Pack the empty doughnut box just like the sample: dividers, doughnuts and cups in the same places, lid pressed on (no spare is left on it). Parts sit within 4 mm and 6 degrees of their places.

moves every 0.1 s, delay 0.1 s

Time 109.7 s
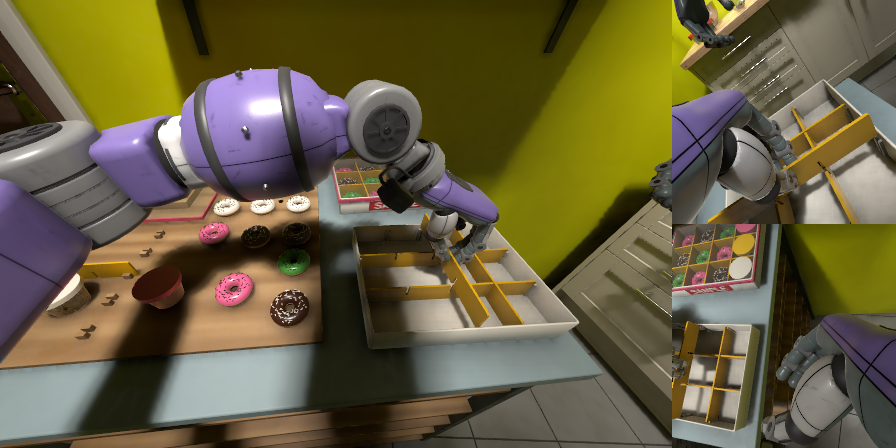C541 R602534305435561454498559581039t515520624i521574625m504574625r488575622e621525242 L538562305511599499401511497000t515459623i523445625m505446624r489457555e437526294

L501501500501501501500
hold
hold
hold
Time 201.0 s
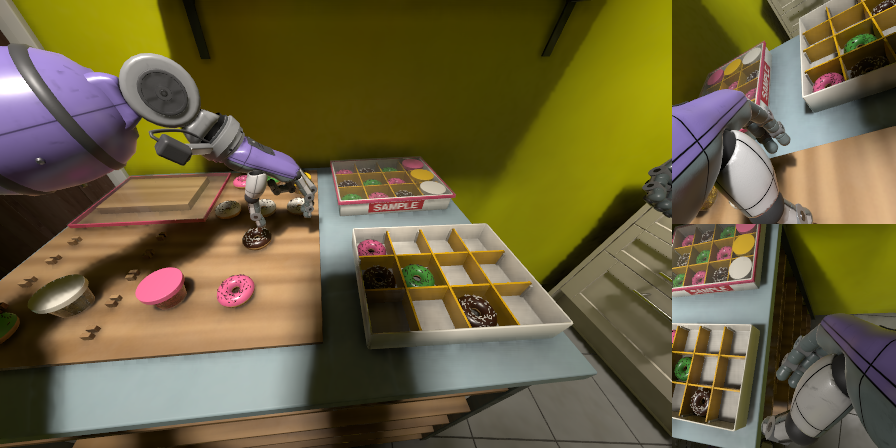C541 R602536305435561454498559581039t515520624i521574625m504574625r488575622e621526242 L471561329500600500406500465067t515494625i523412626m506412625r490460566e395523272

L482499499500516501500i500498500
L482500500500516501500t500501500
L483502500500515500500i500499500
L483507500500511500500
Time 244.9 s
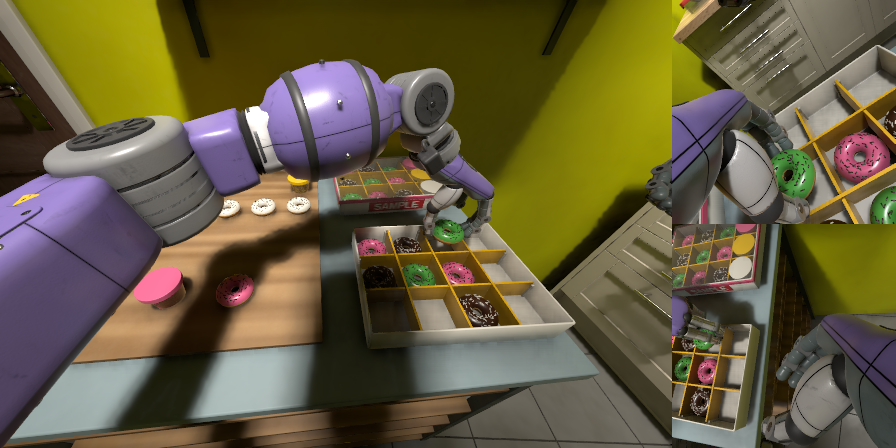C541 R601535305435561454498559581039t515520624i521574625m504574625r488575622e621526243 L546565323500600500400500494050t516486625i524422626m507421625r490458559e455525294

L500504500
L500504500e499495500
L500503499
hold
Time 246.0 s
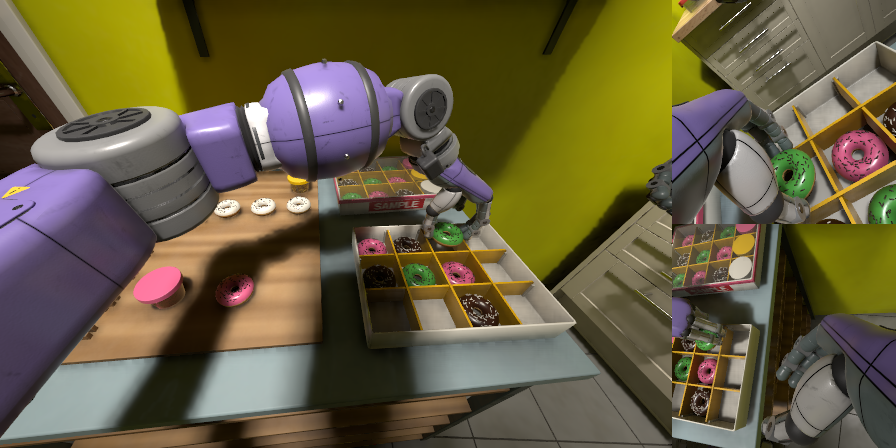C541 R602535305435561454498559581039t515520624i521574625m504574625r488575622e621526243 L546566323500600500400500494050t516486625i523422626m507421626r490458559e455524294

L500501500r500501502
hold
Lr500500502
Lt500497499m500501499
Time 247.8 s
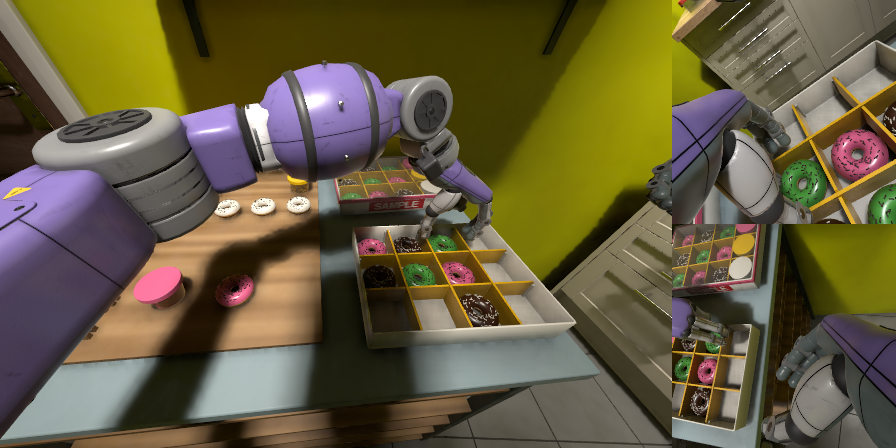C541 R602535305435561454498559581039t515520624i521574625m504574625r488575622e621526243 L546566323500600500400500494064t515492625i524414626m507413625r490460566e455524294

L499492500
L493487499500499500500t500500499
L484486498500497500500t500501499m500501500
L472489497500495500500m499500500e470490499
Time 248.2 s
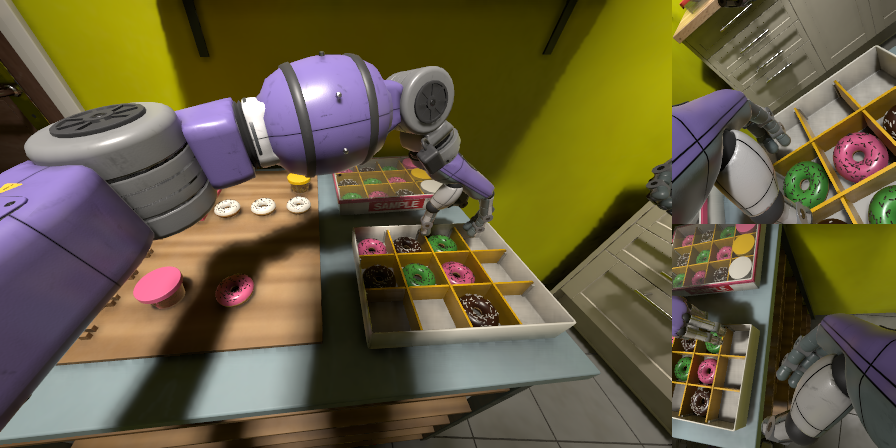C541 R602535305435561454498559581039t515520624i521574625m504574625r488575622e621526243 L544563323500600500400500493064t515492624i524414626m507413625r490460566e451521294

L464495497500494500500m500499500
L462498498500494500500m500499500
L462499498499494500500i500499499e461496494
L462498498499493500500
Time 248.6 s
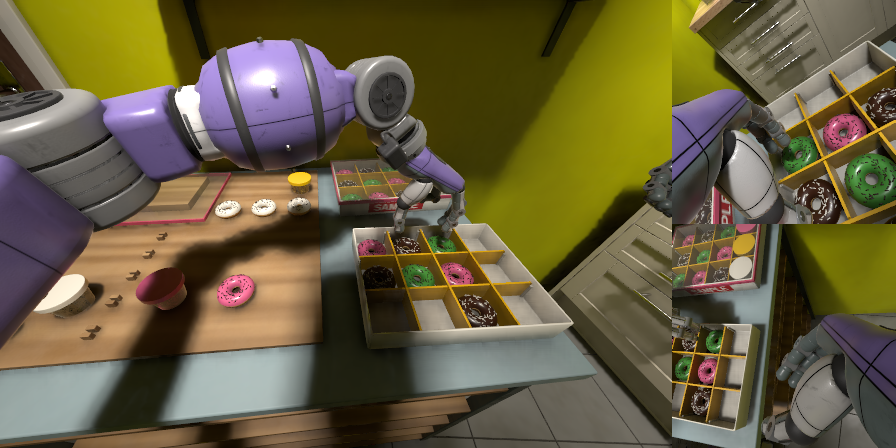C541 R602536305435561454498559581039t515520624i521574625m504574625r488575622e621526242 L529561322500600501401500485065t515493624i524414626m506413625r490460566e434520293

L462499498499493500500i500499500
L461499499500493500500
L461499499500493501500t500501500m500499500
L461499498500494501500e466497485
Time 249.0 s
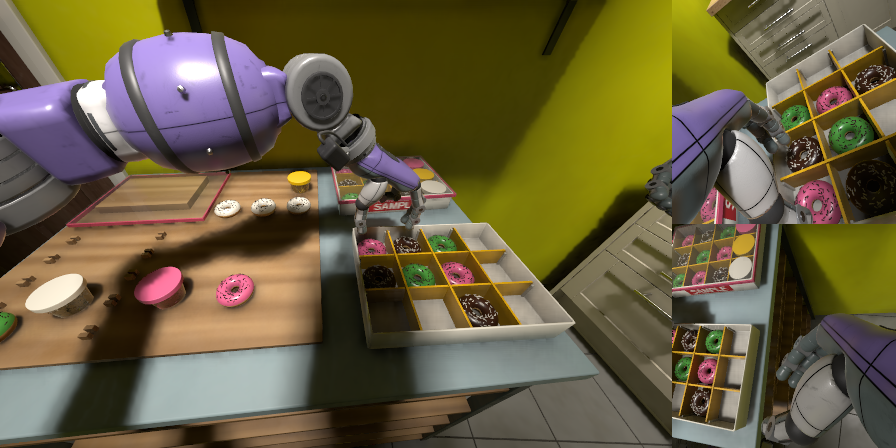C541 R602535305435561454498559581039t515520624i521574625m504574625r488575622e621526242 L513560321500600501403501474066t515493624i524413626m506413625r490460566e419519288

L463498498499494500500i500499500
L462498498499493500500
L461498497500493500500
L461499497500494500500e471499479
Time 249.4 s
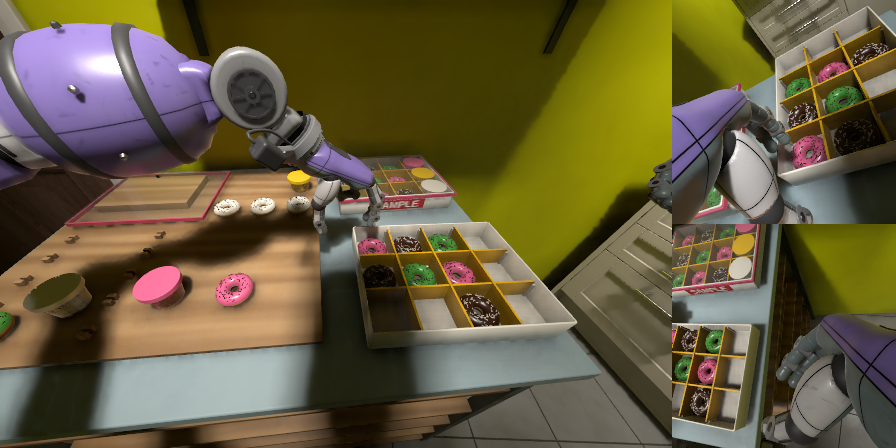C541 R602534305435561454498559581039t515520624i521574625m504574625r488575622e621526243 L497559320500600500406500465067t515494624i524412626m506412625r490460566e405518280

L461500498499494501500t500501500m500499500
L462500498499494501500
L460501497500493500500
L462500496500493500500
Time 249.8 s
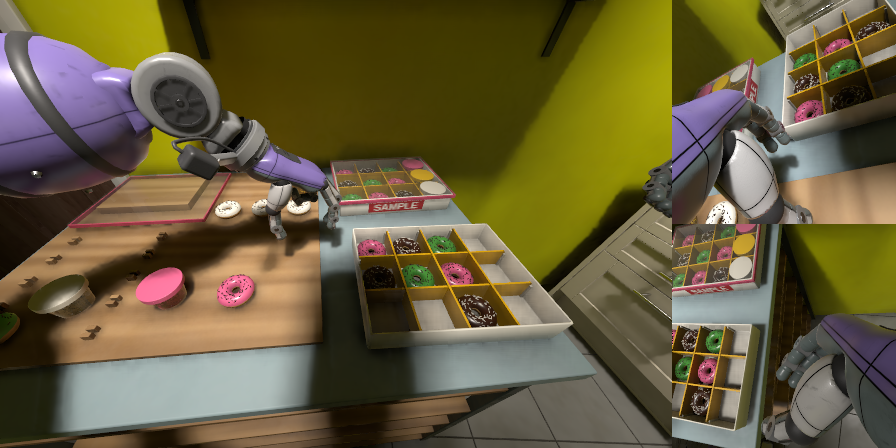C541 R601536305435561454498559581039t515520624i521574625m504574625r488575622e621526242 L480560319500600500410500456068t515495624i524412626m506411625r490460566e393521270

L463499495500493500500t500501500i500499500
L463499494500493500500e479501473
L462499492499493501500
L462499491499493501500
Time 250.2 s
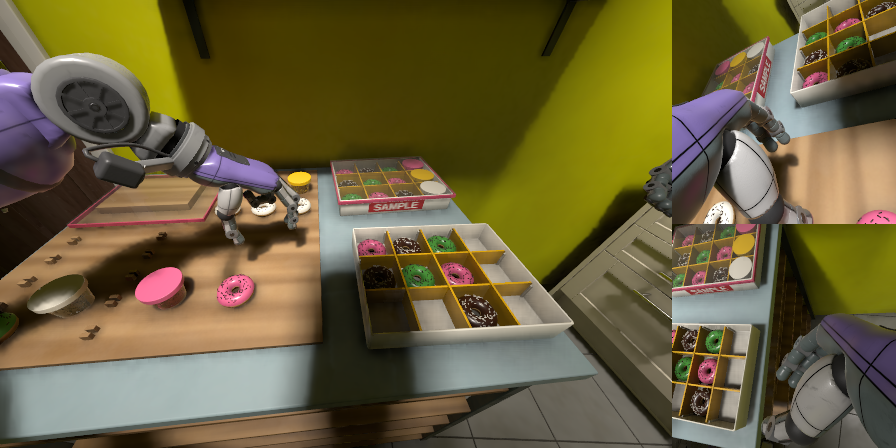C541 R602535305435561454498559581039t515520624i521574625m504574625r488575622e621526243 L464559317500600501415501447069t515495624i524411626m506411625r490460566e383521258

L463499490500493500500
L464500489500493500500
L465500489500493500500
L465500489499493500500
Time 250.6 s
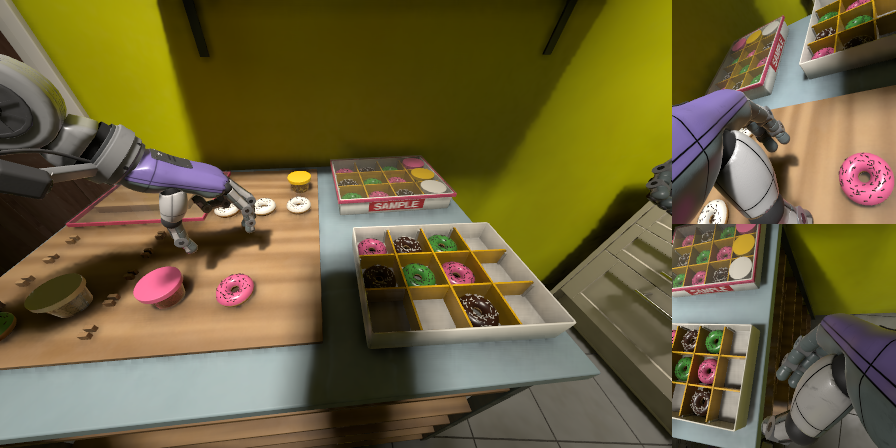C541 R602535305435561454498559581039t515520624i521574625m504574625r488575622e621526243 L448558312500600501421501438069t515495624i524411626m506411625r490460566e376524244

L463500489499493500500
L463501487500493501500
L463503485500493501500
L465502485500493500500
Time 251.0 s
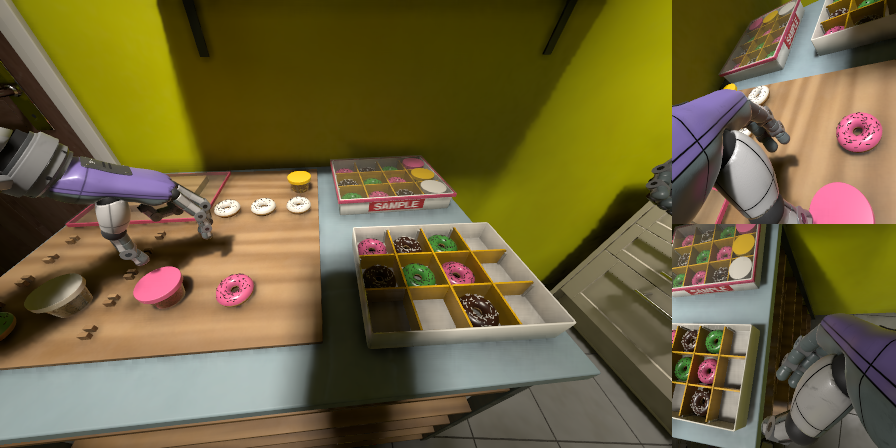C541 R602535305435561454498559581039t515520624i521574625m504574625r488575622e621526243 L433559307500600501428500430069t515495624i524411626m506411625r490460566e372526230

L465501485499493500500
L465501484499493500500
L465501484500493500500
L465500484500493500500
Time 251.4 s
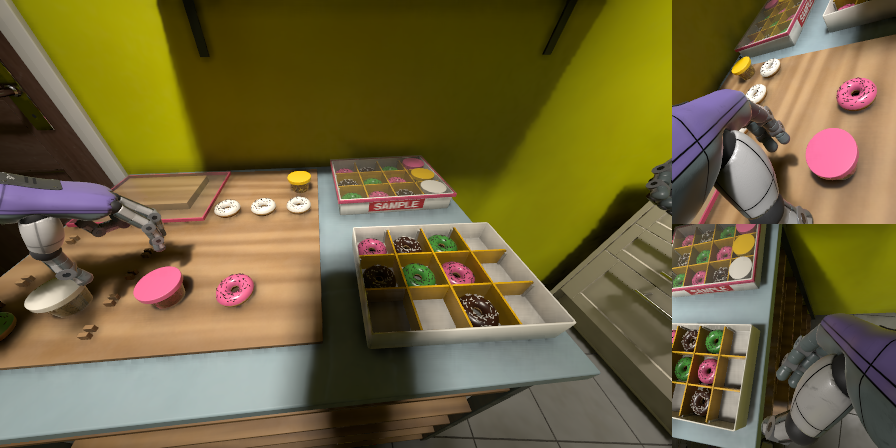C541 R602535305435561454498559581039t515520624i521574625m504574625r488575622e621526243 L418559300501600500436501423069t515495624i524411626m506411625r490460566e371528215

L465500484500493501500
L465501484499493501500e502507474
L465501484499493500500
L465500485500493500500
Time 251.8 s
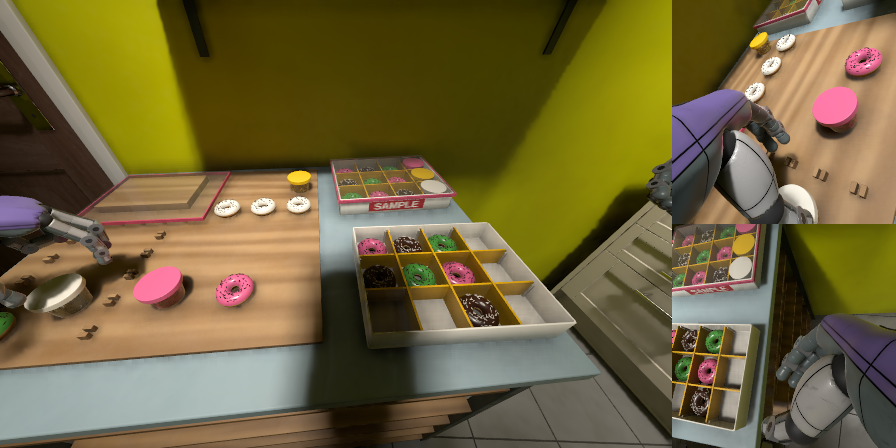C541 R602534305435561454498559581039t515520624i521574625m504574625r488575622e621526243 L403559293500600500444500417069t515495624i524411626m506411625r490460566e372530204

Re500499500 L464500484500493500500e504506478
L465501484500493500500
L466503485500493500500
L470508487499495501500
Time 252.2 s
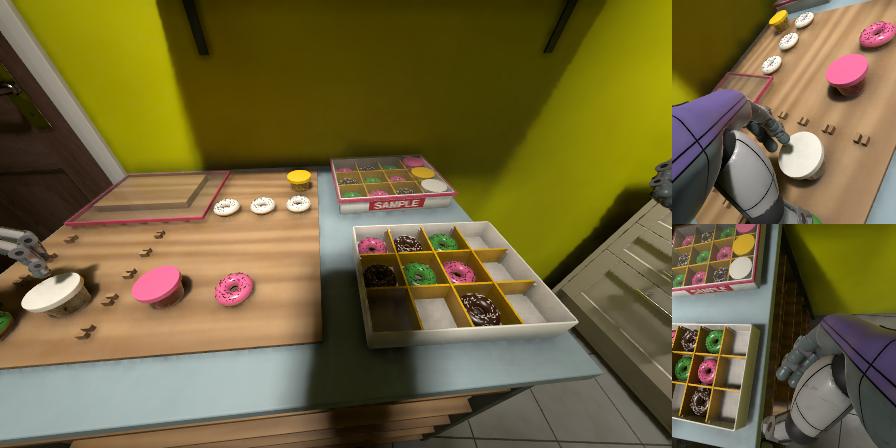C541 R602534305435561454498559581039t515520624i521574625m504574625r488575622e621526243 L388559286501600501453501412069t515495624i524411626m506411625r490460566e374532195

L475511490499497501500
L484511493
L492509496500499500500e501504495
L497505499
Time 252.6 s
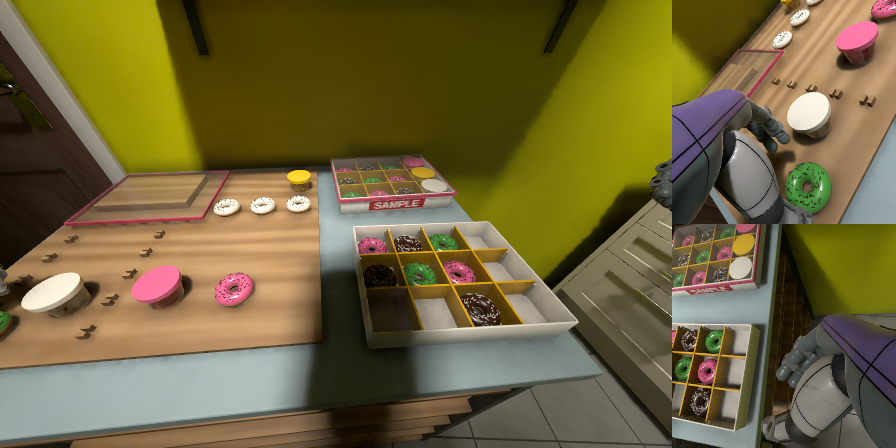C541 R602534305435561454498559581039t515520624i521574625m504574625r488575622e621525243 L379563282500600500456500410069t515495624i524411626m506411625r490460566e375533191

hold
hold
hold
hold
L501500500500499500500
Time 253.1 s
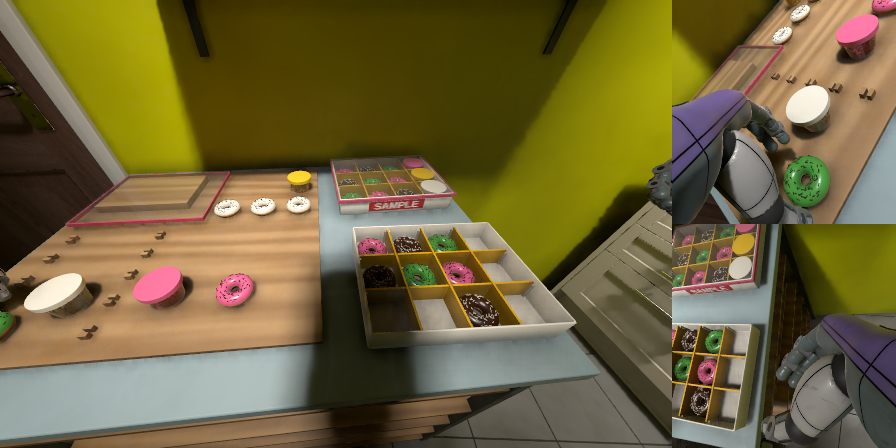C541 R602535305435561454498559581039t515520624i521574625m504574625r488575622e621526243 L378565282500600500457500410069t515495624i524411626m506411625r490460566e375534191

L501501501500497500500
L501502501500495500500
L501503501500494500500
L502504500500494500500
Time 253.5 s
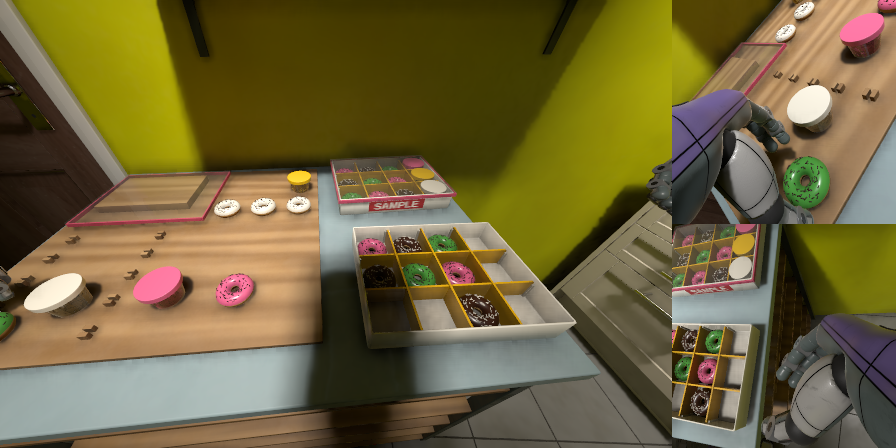C541 R602535305435561454498559581039t515520624i521574625m504574625r488575622e621526242 L379565283500600500462500408069t515495624i524411626m506411625r490460566e375534190

L502504500500494500500i500501500
L502504500500493500500
L502505500500493500500
L502505500500494500500
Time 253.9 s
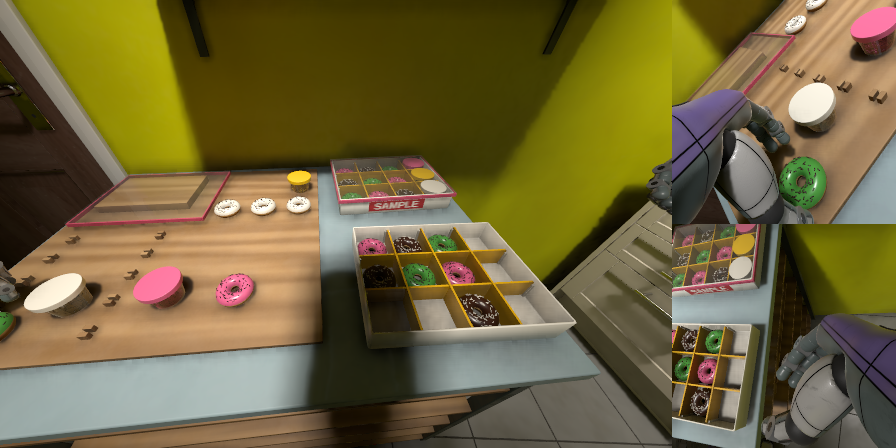C541 R602535305435561454498559581039t515520624i521574625m504574625r488575622e621526243 L379567283500600500471500404069t515495624i524412626m506411625r490460566e376534188

L502505500500495500500t500499500
L501505500
L501506500
L500506500
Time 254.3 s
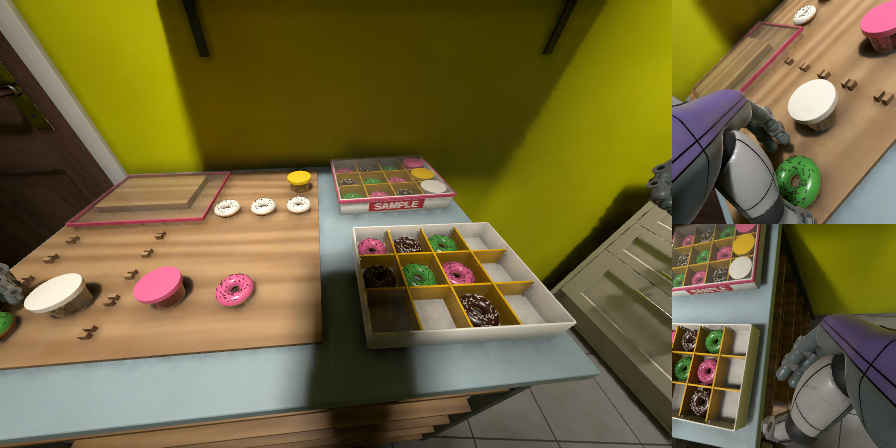C541 R602535305435561454498559581039t515520624i521574625m504574625r488575622e621526243 L380569283500600500476500403069t515495624i524412626m506411625r490460566e377533187

L500506500
L500505501
L500505500
L500504500
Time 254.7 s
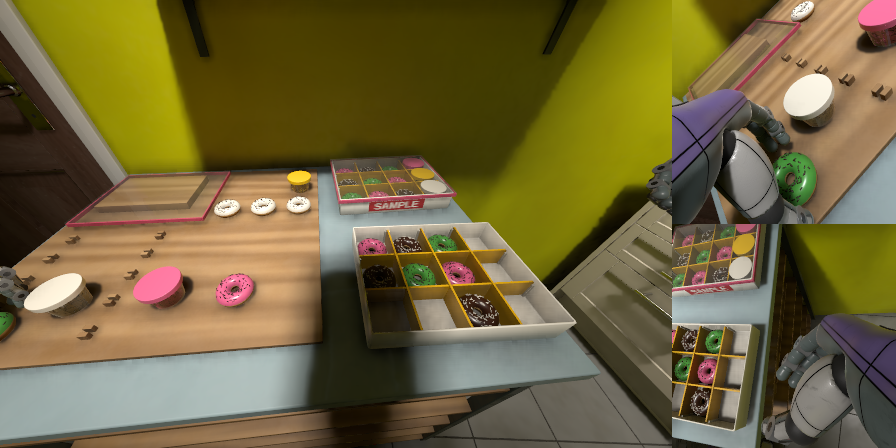C541 R602535305435561454498559581039t515520624i521574625m504574625r488575622e621526243 L380572283500600500476500403068t515495624i524412626m506411625r490460566e377533187

L500503500
L500502500
hold
hold
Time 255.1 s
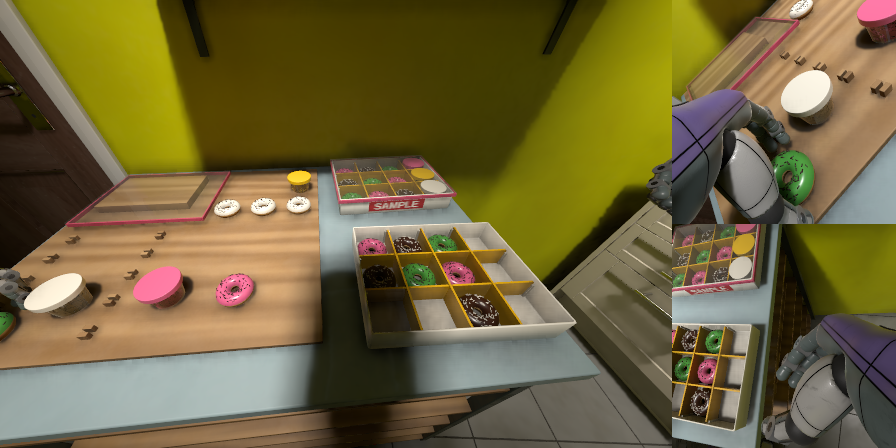C541 R602535305435561454498559581039t515520624i521574625m504574625r488575622e621526243 L380573283500600500476500403068t515495624i524412626m506411625r490460566e377533187

hold
Lt500494500i500505500m500506500
Li500510500m500511500
Lt500494500i500510500
Lt500495500i500505500m500505500
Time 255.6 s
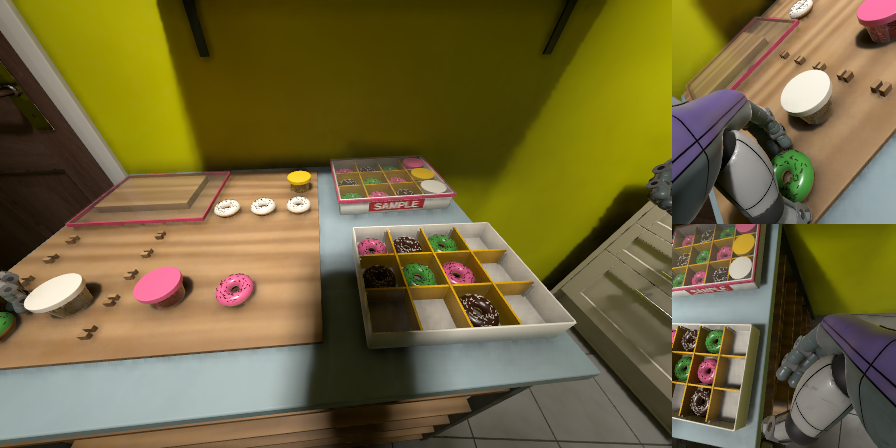C541 R602535305435561454498559581039t515520624i521574625m504574625r488575622e621526243 L380573283500600500476500403054t515489624i524421626m506421625r490460566e377533187

Lt500495500i500502500m500502500
Lt500498500i500501500m500501500
Lt500495500i500504499m500503499r500500498
Lr500500497
Lt500494500m500504500
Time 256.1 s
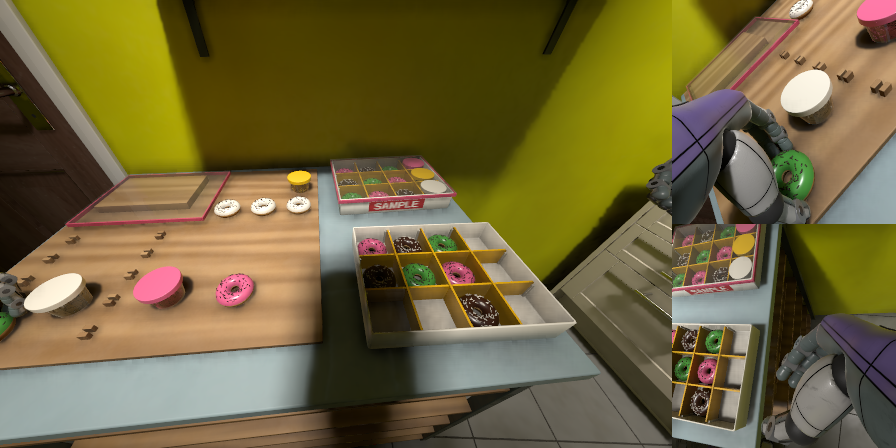C541 R602535305435561454498559581039t515520624i521574625m504574625r488575622e621526243 L380573283500600500476500403050t515488624i524423625m506422625r490459564e377533187

Lr500500497
Lr500500497
Lm500503499
Lr500499498
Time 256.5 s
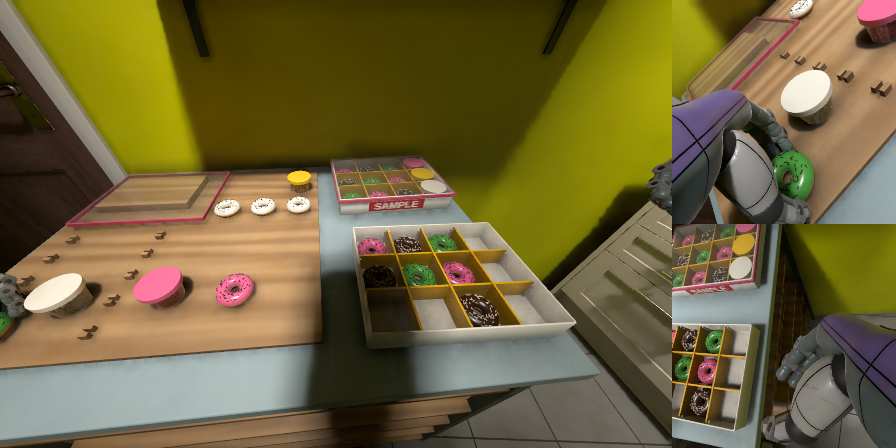C541 R602535305435561454498559581039t515520624i521574625m504574625r488575622e621526243 L380573283500600500476500403050t515488624i524423625m506422625r490459560e377533187

L500499500
L500496500e500504499
L500491500
L500486500
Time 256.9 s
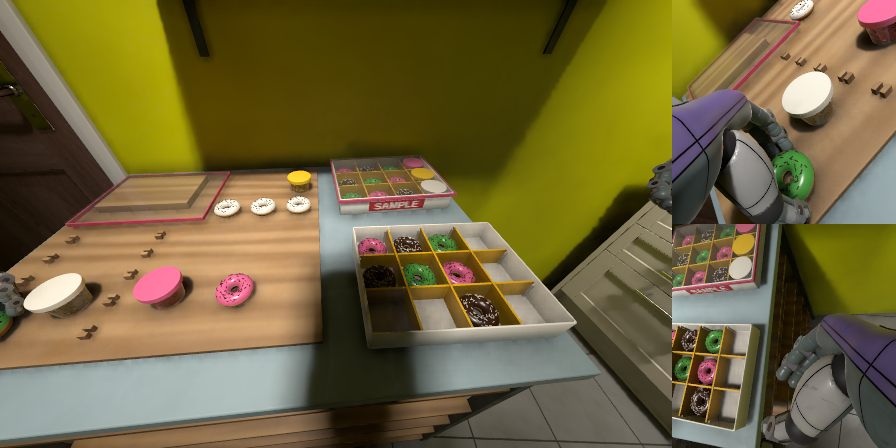C541 R602534305435561454498559581039t515520624i521574625m504574625r488575622e621526243 L380571283500600500476500403050t515488624i524423625m506422625r490458559e377534187

L502480500
L506476501500501500500
L512479504500504500500
L520487508500509500500
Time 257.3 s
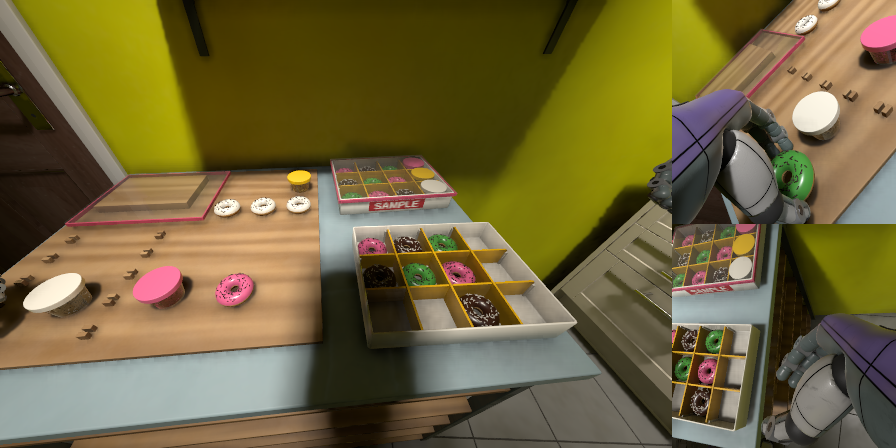C541 R602534305435561454498559581039t515520624i521574625m504574625r488575622e621526243 L383562283500600500474500403050t515488624i524423625m506422625r490458559e376533190

L525494511500512500500
L528498511500512500500
L529499511500512500500
L530500511500512500500
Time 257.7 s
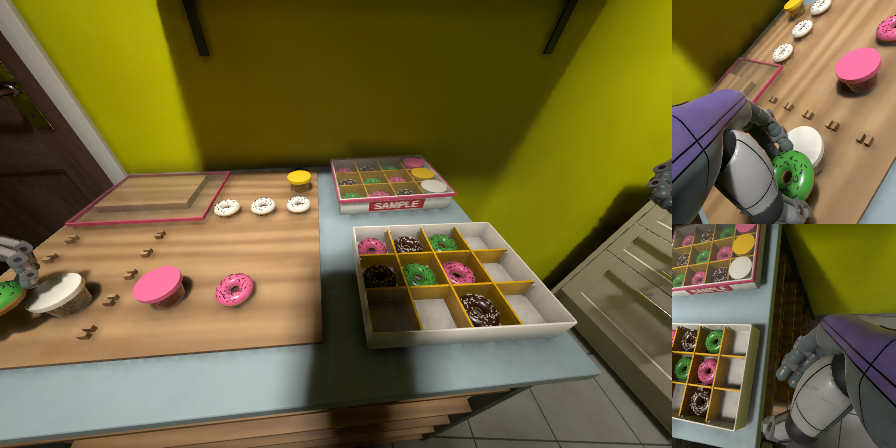C541 R602534305435561454498559581039t515520624i521574625m504574625r488575622e621526243 L394560288500600500458500409050t515488624i524423625m506422625r490458559e373531197

L531500512500513500500
L531499512500513500500
L531498512500512499500
L530498512500512499500
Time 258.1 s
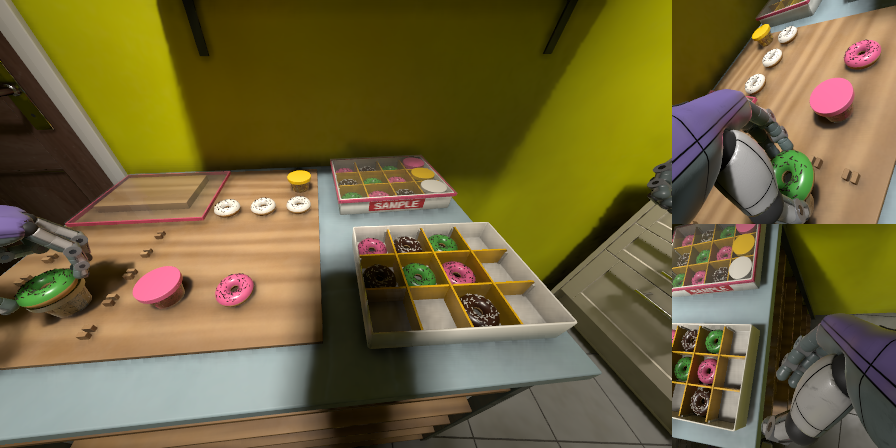C541 R602534305435561454498559581039t515520624i521574625m504574625r488575622e621526243 L407560293500600500442500419050t515488624i524423625m506422625r490458559e371530206

L528499511500512500500t501494499
L528500510500512500500
L530499509501513500500
L530499509501512500500
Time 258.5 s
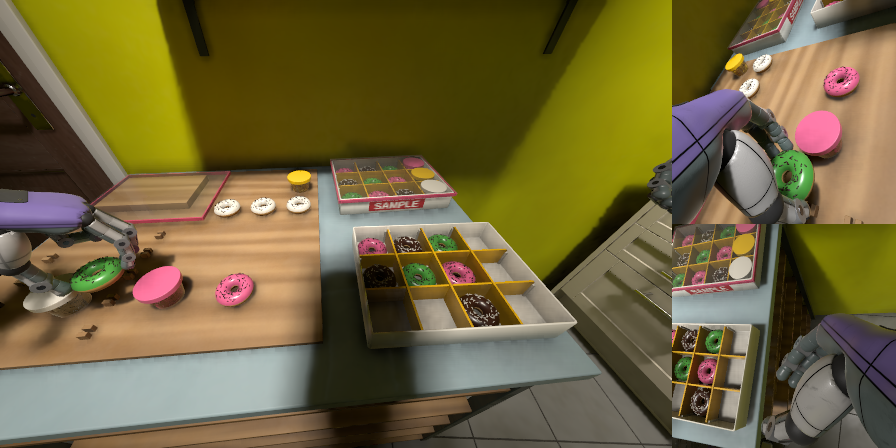C541 R602534305435561454498559581039t515520624i521574625m504574625r488575622e621526243 L420560297499600500428500431050t515488624i524423625m506422625r490458559e371528217

L530499508500512499500e502494526
L530499507500513499500
L530499505500513500500
L531500504500513500500e504495528
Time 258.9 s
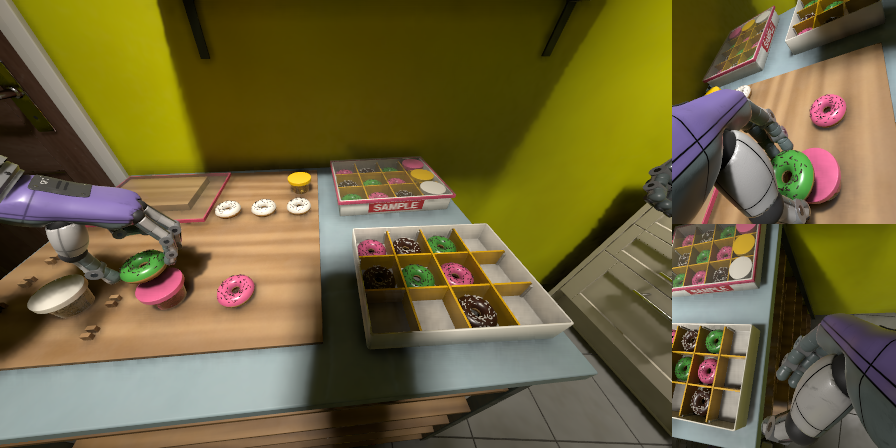C541 R601536305435561454498559581039t515520624i521574625m504574625r488575622e621526242 L433560301500600500416500446050t516488624i524423625m506422625r490458559e372528229

L532500503500512500500
L532499503500510500500
L532500502500508499500e507495525
L531500501500507499500
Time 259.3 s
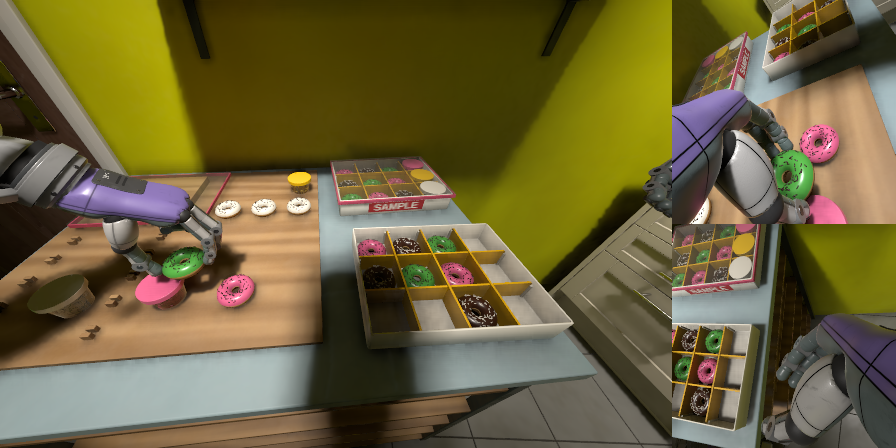C541 R601535305435561454498559581039t515520624i521574625m504574625r488575622e621526242 L446560302500600500409500459050t516488624i524423625m506422625r490458559e375525241

L530500499500505500500
L531500498501505500500
L531499497501505500500
L531500496500505499500e512493522
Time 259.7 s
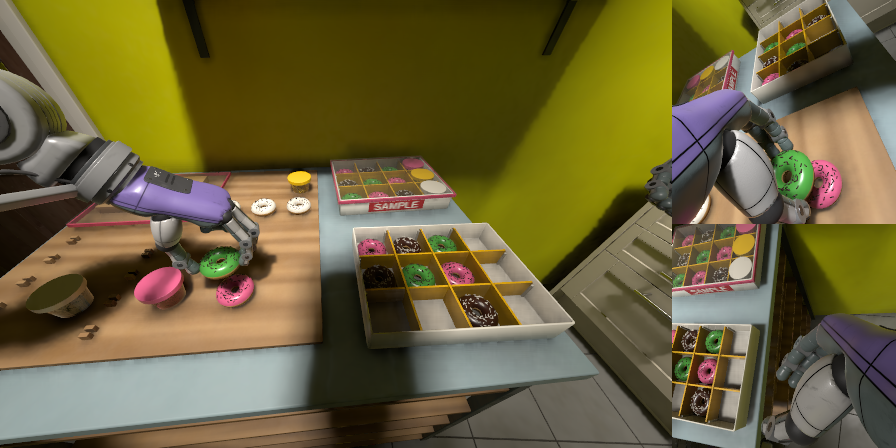C541 R601535305435561454498559581039t515520624i521574625m504574625r488575622e621526242 L459560301499600501406500467050t516487624i524423625m506422625r490458559e379523250

L531500495500505499500
L531499493500504500500
L531499493500504500500
L531500493500505500500
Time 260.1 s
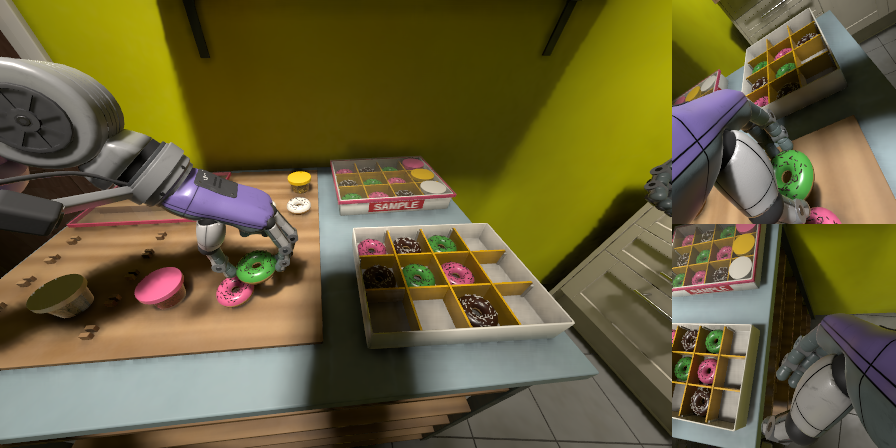C541 R601535305435561454498559581039t515520624i521574625m504574625r488575622e621526242 L473560299500600500404500473050t516487624i524423625m506422625r490458559e384521259

L531501492500505499500
L530501492500505499500e517493520
L530500491500505500500
L531500491500505500500
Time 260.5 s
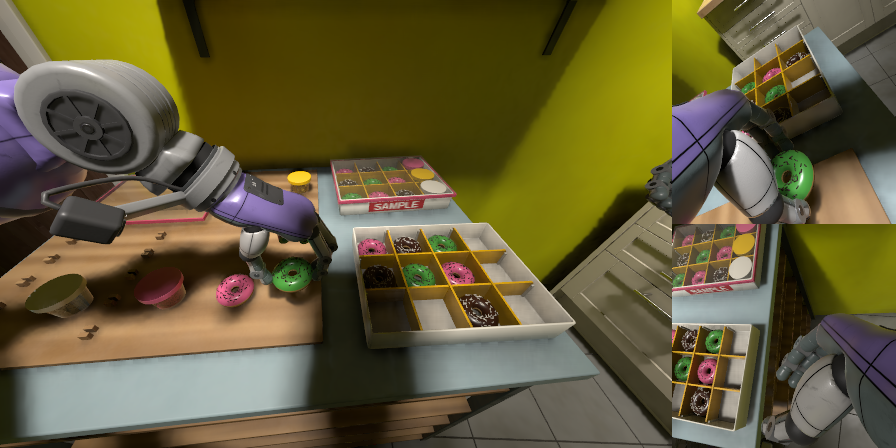C541 R602535305435561454498559581039t515520624i521574625m504574625r488575622e621526243 L486559295500600500402500480050t516487624i524423625m506422625r490458559e392517268

L531500492500504500500
L531500492500504500500
L531499492500505499500
L531500491501505499500e525493517
